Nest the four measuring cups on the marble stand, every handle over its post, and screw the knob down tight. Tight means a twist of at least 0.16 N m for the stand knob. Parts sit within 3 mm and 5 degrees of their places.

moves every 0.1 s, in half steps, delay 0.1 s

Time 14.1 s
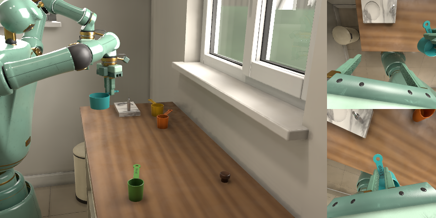C517 R445596607500600499580500440015e430544537 L415573645501600500506500400110e353506680

R503498484499506501500 B502498512
R502498483500506500500 B502497513
R502498483500506500500 B502497514
R502498480500506500500 B502497515
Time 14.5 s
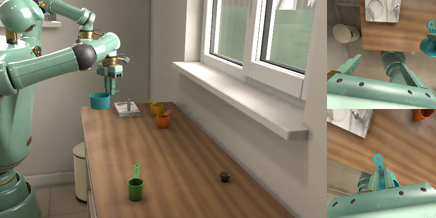C517 R445596607500600499580500440015e434544536 L413573648501600500510500401110e350506680

R505498480500506500500 B503497516
R503500479500506500500 B503497516
R504500477500506500500 B503497517
R503498476500508500500 B503496518
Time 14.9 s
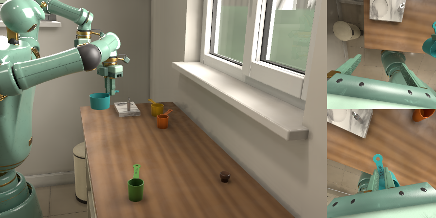C517 R445596607500600500580500440015e438543536 L410573650501600500515500401110e345506680

R503498476499508501500 B503496519
R504498474499508501500 B503496520
R504498474500508500500 B503496520
R504498474500508500500 B503496521
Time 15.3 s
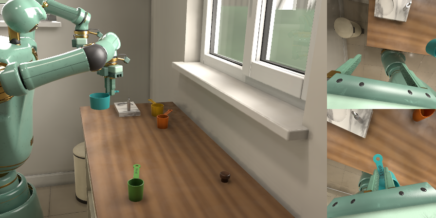C517 R445596607499600499580500440015e443543535 L407573653501600500520500402110e340506679

R503498473500508500500 B503496521
R504498471500510500500 B503495522
R505500470500510500500e513508471 B504495523
R505500470499508501500 B504496523
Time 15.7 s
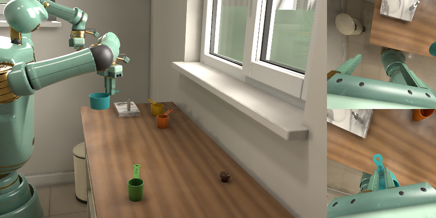C517 R445596607500600500580500440015e449543535 L403573656501600500526500403110e334506678

R505500470497508500500 B504496523
R503498470499510499500 B504495524
R504498469500510500500 B504495524
R507498468500510500500 B504495524
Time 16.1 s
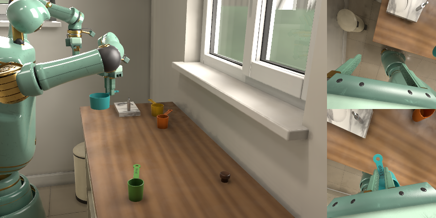C517 R445596607500600499580500440015e455544536 L397573660501600500534500406110e328506676

R505500470499510501500 B504495524
R504498469499510501500 B503495525
R505498467500510500500 B504495525
R504498469500510500500 B504495525
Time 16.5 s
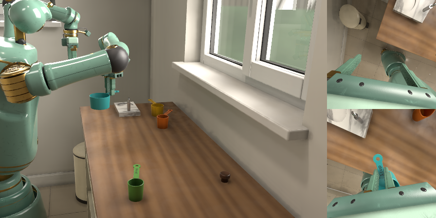C517 R445596607499600499580500440015e461545537 L392573663501600500541500409110e321506673

R505500467500510500500 B504495525
R505500467500510500500 B504495525
R505498467500510500500 B504495525
R504498469497510500500 B504495525
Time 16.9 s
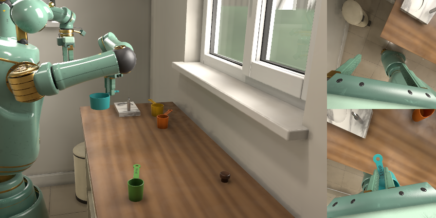C517 R445596607500600500580500440015e468545538 L386573665501600501548500412110e315506670

R504498469497510500500 B504495525
R505500467499510501500 B504495525
R507500468500510500500 B504495524
R505498470500510500500 B504495524
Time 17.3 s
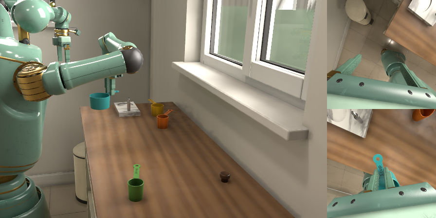C517 R445596607499600499580500440015e474546541 L380573667501600501554500416110e309506667

R505498470500508500500 B504495524
R504500469500508500500 B504496524
R505498470500510500500 B504496523
R504498471499510499500 B503495522
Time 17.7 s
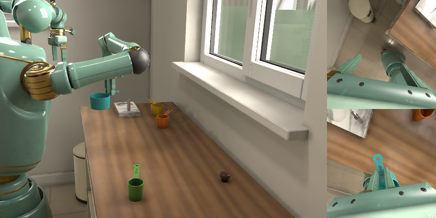C517 R445596607499600500580500440015e479546543 L374573669501600501560500420110e303506663

R505498470499508501500 B503495523
R504498471499508501500 B504496522
R504500474500510500500 B504496521
R504500474499508499500 B503496521
